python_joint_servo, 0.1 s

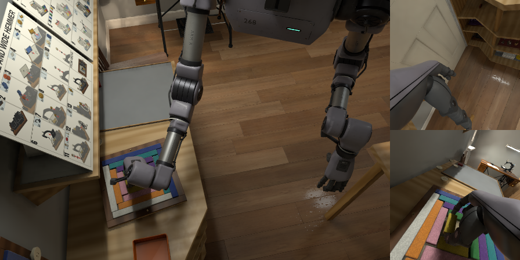R joints 23 0 48 -29 -96 156, 446 -385 855, 16 -20 -97, -84 -54 -3, 29, tips 15 15 124, 23 75 125, 5 44 65, -12 41 58, -27 39 53. L joints -32 9 126 6 -80 6, 224 299 915, -38 0 -92, -92 -1 38, 96, tips 15 12 123, 26 -105 124, 5 -106 125, -16 -106 122, -40 -102 103. Torso joints 705. Base. Camera 823 38 1881, -53 -20 -82, -33 95 -3
right.servo_j([0.404, 0.001, 0.838, -0.504, -1.673, 2.724])
right.gripper.move(0.029)
right.move_thumb(0.015, 0.015, 0.124)
right.move_index(0.023, 0.075, 0.125)
right.move_middle(0.005, 0.044, 0.065)
right.move_ring(-0.012, 0.041, 0.058)
right.move_little(-0.027, 0.039, 0.053)
left.servo_j([-0.553, 0.153, 2.201, 0.104, -1.392, 0.102])
left.gripper.move(0.096)
left.move_thumb(0.015, 0.012, 0.123)
left.move_index(0.026, -0.105, 0.124)
left.move_middle(0.005, -0.106, 0.125)
left.move_ring(-0.016, -0.106, 0.122)
left.move_little(-0.040, -0.102, 0.103)
torso.move(0.705)
base.move(0.000, 0.000, 0.000)

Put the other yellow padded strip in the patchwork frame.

right.servo_j([0.419, -0.002, 0.800, -0.515, -1.668, 2.734])
right.gripper.move(0.014)
right.move_thumb(0.016, 0.021, 0.123)
right.move_index(0.022, 0.068, 0.124)
right.move_ring(-0.011, 0.041, 0.058)
